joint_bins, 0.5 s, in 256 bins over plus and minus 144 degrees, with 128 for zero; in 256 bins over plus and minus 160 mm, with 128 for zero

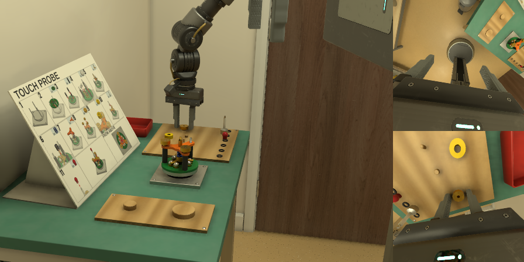R joints 71 69 -126 73 -36 7 -141, 363 -639 18, 0 0 -100, 87 -48 0, 37. L joints 128 22 -97 132 -70 31 -156, 366 127 452, 0 0 -100, 0 -100 0, 110. Torso joints 929. Camera 638 967 592, -18 -92 -34, -98 18 3

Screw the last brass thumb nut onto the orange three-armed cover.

128 128 128 128 128 128 128 44 128 128 128 128 128 128 128 255 128
